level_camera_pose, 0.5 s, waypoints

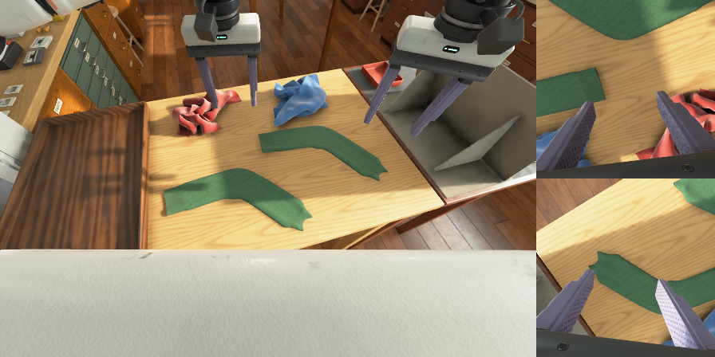R 252 300 307, 0 100 0, -93 0 37, 81. L -81 328 405, -1 100 3, -100 -1 -9, 80. Base. Head 0 60. Camera 509, 0 87 50, 100 0 0
R563575327500600500407500537081 L480582351499600503400499491080 B500500500 E500500

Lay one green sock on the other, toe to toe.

R569589331500600500416500554070 L492593355499600506401500487070
